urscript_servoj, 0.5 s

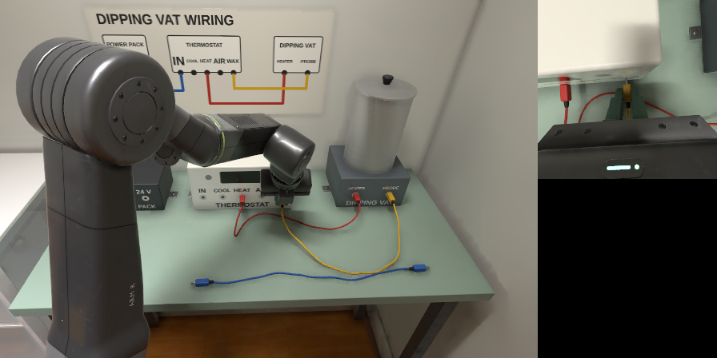R joints 2 29 84 17 47 -41, 609 -31 56, 36 21 -91, 49 -87 0, 12. Torso joints 283. Camera 43 -270 593, 71 35 -61, 45 -89 2
servoj([0.0307, 0.5086, 1.4624, 0.3008, 0.8227, -0.7125])
rq_move(227)
set_torso([0.283])

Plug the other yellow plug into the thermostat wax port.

servoj([0.0239, 0.5168, 1.4479, 0.3031, 0.8210, -0.7094])
rq_move(255)
